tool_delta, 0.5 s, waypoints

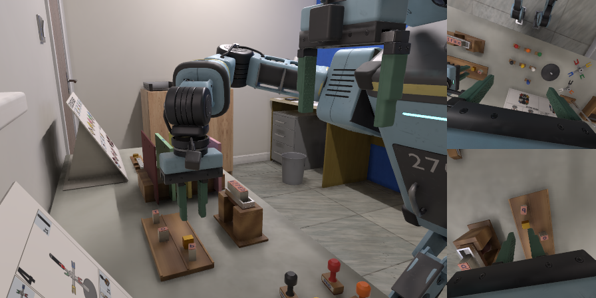R -62 279 560, 0 100 0, -93 0 -37, 27. L 142 52 380, 0 100 0, 46 0 -89, 110. Base. Camera 365, 0 26 97, 100 1 0

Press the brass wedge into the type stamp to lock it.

R503511538499500500500 B500500500
